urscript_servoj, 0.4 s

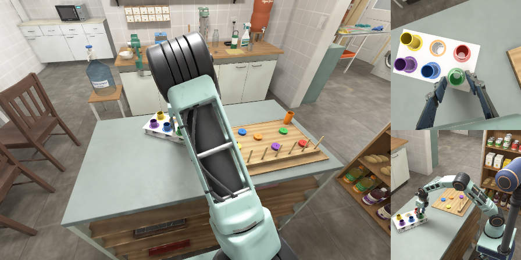R joints -21 39 -23 89 17 41 -2, 640 42 89, 23 -2 -97, -9 -100 0, 56. Torso joints 379. Base. Camera 2 116 643, 72 -17 -67, -23 -97 0
servoj([-0.3643, 0.6782, -0.3950, 1.5608, 0.3051, 0.7239, -0.0427])
rq_move(152)
set_torso([0.379])
set_base([0.000, 0.000, 0.0000])

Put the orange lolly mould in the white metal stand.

servoj([-0.3116, 0.6220, -0.4166, 1.5773, 0.2947, 0.7418, -0.0629])
